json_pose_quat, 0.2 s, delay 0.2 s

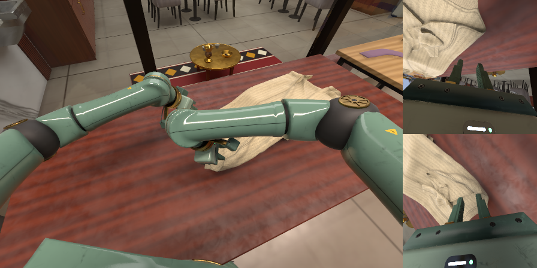R 434 -12 103, 30 -43 -85, -95 -2 -32, 28. L 614 120 105, 54 -32 -78, 45 89 -5, 32. Base. Head 8 52. Camera 145 11 557, 61 8 -79, 14 -99 0
{"right": {"position": [0.434, -0.012, 0.103], "rotation": [0.043, 0.662, -0.698, 0.269], "gripper": 0.028}, "left": {"position": [0.614, 0.120, 0.105], "rotation": [0.314, 0.211, 0.920, -0.100], "gripper": 0.032}, "base": [0.000, 0.000, 0.000], "head": [0.139, 0.907]}

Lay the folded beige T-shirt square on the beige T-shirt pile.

{"right": {"position": [0.435, -0.008, 0.084], "rotation": [0.086, 0.727, -0.606, 0.312]}, "left": {"position": [0.610, 0.124, 0.084], "rotation": [0.328, 0.266, 0.899, -0.118], "gripper": 0.028}, "head": [0.136, 0.907]}
